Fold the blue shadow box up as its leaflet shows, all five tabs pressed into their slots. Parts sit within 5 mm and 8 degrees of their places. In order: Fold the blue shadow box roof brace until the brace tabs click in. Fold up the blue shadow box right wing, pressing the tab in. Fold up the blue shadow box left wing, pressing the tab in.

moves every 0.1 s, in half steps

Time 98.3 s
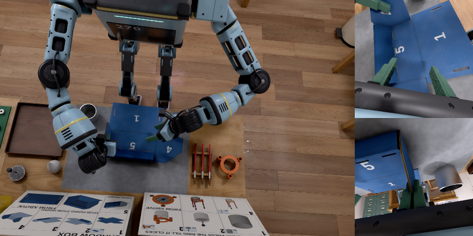C569 R455781337506577563400500509003e418716368 L500783341434575498545542579070e600743386

R499502504493500503500 L522496495475518492500
R499500506489500502500 L522496495475518492500
R499500506489500502500 L522494495477518493500
R499500506487500501500 L524494493479518491500
R501500506487500503500 L524496495479518491500
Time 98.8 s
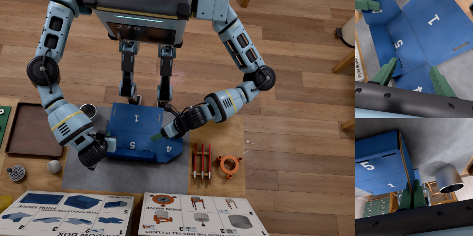C569 R455780338505583556400500509003e411713368 L506782339439579492561553559070e604739387

R501500506485500503500 L524496495479518491500
R501500506485500503500 L524498495481518492500
R501500506485500503500 L524496493481520492500
R501500506485500501500 L525498491479520491500
R501500506484500500500 L529496490479520491500
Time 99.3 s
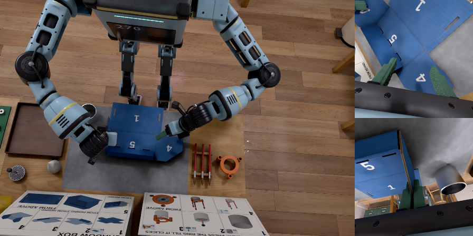C569 R455779341504589546400500509003e403709369 L513781338444582487574557536070e607736388

R500500508485500501500e476478505 L530496493479522491500
R499502506485500501500 L535498492479524491500
R499502506487500501500 L535500492479524491500
R499502506489500502500 L535500492478524491500
R499502506489500502500 L533500491478524489500
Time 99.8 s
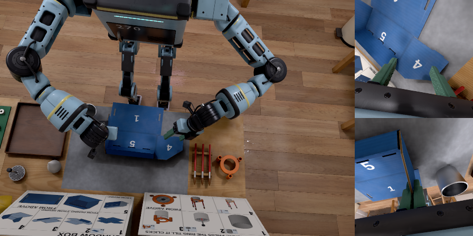C569 R455779342504593537400500508003e398705371 L522780336447583483584554507070e612732392

L533504491480522489500
R500504502496500501500 L528508492479522491500
L525514491481520492500
L518516492485516494500
L514518493487512495500
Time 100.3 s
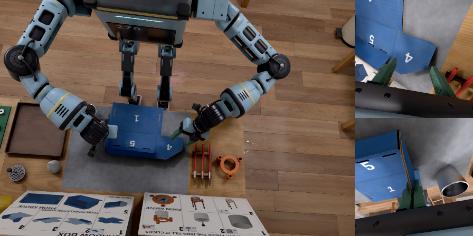C569 R455778343503594535400501508003e397704371 L529783333450584478587547483070e615730395

L506520491489510495500
L498524489492506498500
L492528490494502499500
L490528491496500499500
L488526491
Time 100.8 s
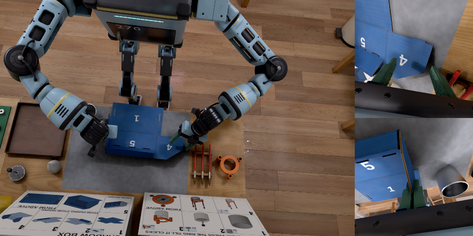C569 R455778343503594535400501508003e397704371 L528790331451583474587544477070e614733394

L491516494
hold
hold
L493500504500500502500
L486500505499502504500
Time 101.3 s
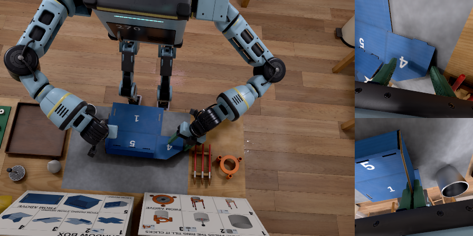C569 R455778343503594535400500508003e397704371 L526791331450583474586545476070e612735394

L485500505
L487498503
R499506498502500500500 L491494504504500499500
R499506496506500501500 L493490504508500500500
R500508490510500500500 L493488503514500501500
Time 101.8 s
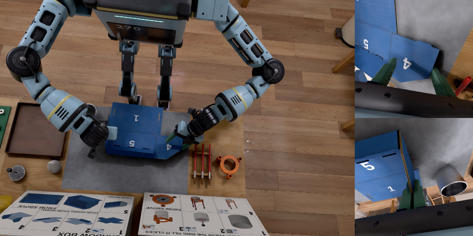C569 R455779342503592539400499509003e398704371 L524790332450584478586546478070e611735393

R501510488515500499500 L494486501518500500500
R501510486517500498500 L492482498521500499500e486488474
R500512484519500496500 L490480498521502499489e482486471
R500514484519500496500 L493482496523502499500
R501514486517500496500 L491484496523500499500
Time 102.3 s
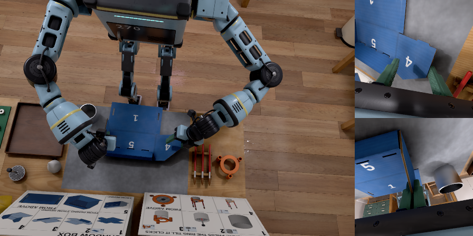C569 R454780339504582557400499509003e409711368 L523786331451587494587548487060e608732387

R505514489515500497500 L486480497520500501500
R504512491511500496500 L480476497516502502500
R506510493507500496500 L480478497510502500500
L480484497506500499500
L485492501
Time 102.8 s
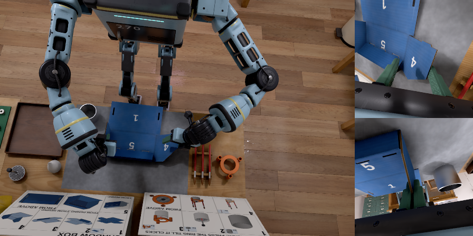C569 R454781337504577564400499508003e419716368 L519781331452588504587548492060e602731381

L494498501
R502508500500500498500
hold
hold
L489496502502500500492
L480490506502500500482
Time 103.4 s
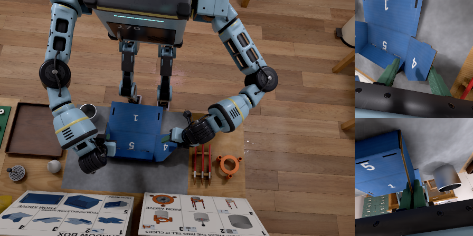C569 R454781337504577564400499508003e419716368 L518780331452588504587548493050e602731380

L478490507507504497500
L482494506512508491491
L480498508522510487500
L475500509526512486493
L473500508527512482500
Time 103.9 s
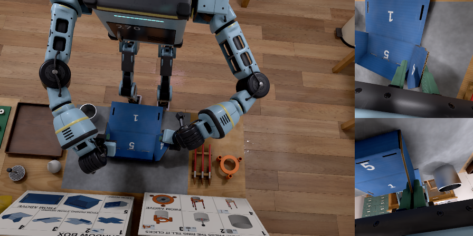C569 R454781337504577564400499508003e419716368 L512779333462590522591540493028e593730373

L476500505526512475494
L477502503527512473500
L480506499527510473496
L480510497526508475500
L482510496526506475497
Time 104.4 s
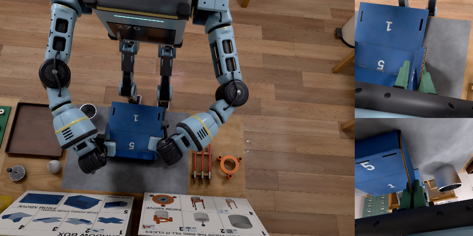C569 R454781337505577564400499508003e419716368 L507779334486587547598520491016e571727363

L487512495527504473500
L491518496525504473500e405486484
L493514496522502476500e412484488
L494502492517500479500e417486495
L495502497511500488500e445494499
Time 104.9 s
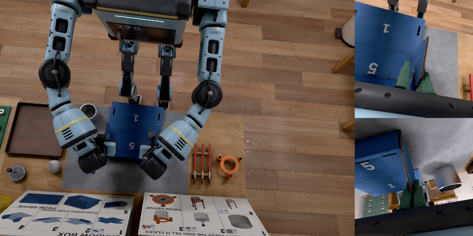C569 R454781337505577564400499509003e418716368 L504782333504577564600501492016e548724359

hold
hold
hold
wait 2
L499502498
hold
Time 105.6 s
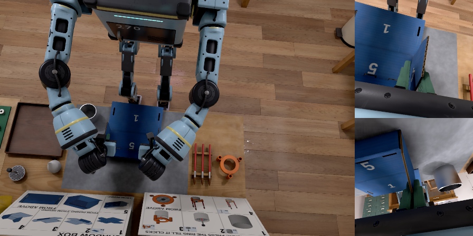C569 R454781337505577564400499509003e419716368 L504782333505577564600501492016e545724359

hold
hold
R500506500 L500500498500500498484
R498506500
R496506499
hold
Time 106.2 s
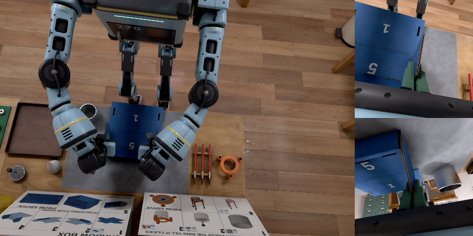C569 R454781337505577564400500509003e418716368 L504782333505576564600500492002e544724359

L500502498500500500500
hold
hold
R499504504496500501500 L500498500494500501500
R499502506487500501500 L499496504487500501500
R498498508481500502500 L501494506479500501500e561480494
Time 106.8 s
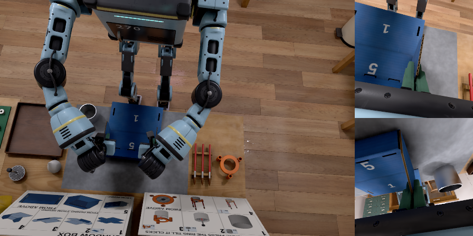C569 R454781337506579561400500509003e414714368 L504781333505579561600501491002e549723359

R500498510475500502500 L500492510473498502500
R499498512469500503500 L502492511469498501500
R499498514466500504500 L501492513467500502500
R499498514464500504500 L501492513465500502500
R498500516462500504500e451460515 L501494515463500502500
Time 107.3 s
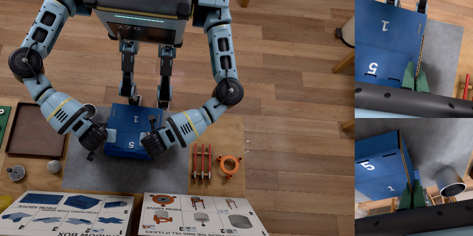C569 R454779341503593537400500509003e398705371 L504779337503593537600500491002e566718359

R498502518462500504500e455462516 L500496516462500504500
R498504518462500504500e463466516 L500496516464500504500
R498506518462500505500 L500498516464500504500
R498508518462500505500 L500500516465500502500
R500510518462498504500 L502504519465500502500
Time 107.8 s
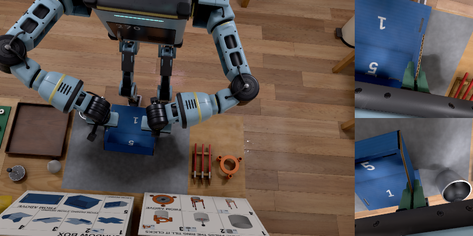C569 R455778347500600503400500509003e389695375 L505778342500600502600500491002e578715362

R500512518462498504500 L504504519465500502500
R500514518462500504500 L504508517465500502500
R500516518462500504500 L504510517465500502500e513500505
R500518518464500504500 L504512517467500502500
R500518518466500504500 L502514517467500501500
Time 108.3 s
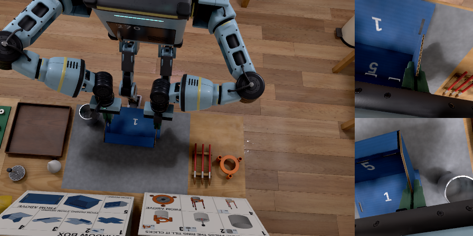C569 R455779352498594467400500508003e387694376 L505780347496594467600501491002e583715364

R500520516469500503500e517520490 L503514515469498501500
R501520515470500503500 L501516515471500501500
R499520512472502504500 L501516513473500502500
R499518512475502502500 L502514511477500501500
R499518512479500501500 L502514511482500500500
